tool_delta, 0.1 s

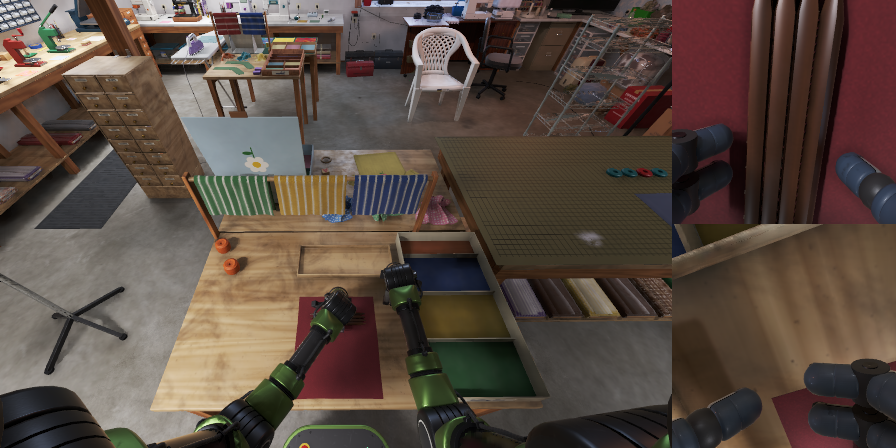R 188 865 444, -1 100 0, -23 0 -97, 22, tips 0 -20 130, 12 19 131, -12 19 131. L 7 916 383, 0 100 0, 0 0 100, 58, tips 0 39 146, 12 -37 147, -12 -37 147. Base. Head 0 48. Camera 941, 0 74 67, 100 0 0

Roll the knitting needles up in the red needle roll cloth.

R500500500500500500501t500500500i500499500m500500500 L502501488500500500501t500500500i500500500m500500500 B500500500 E499500
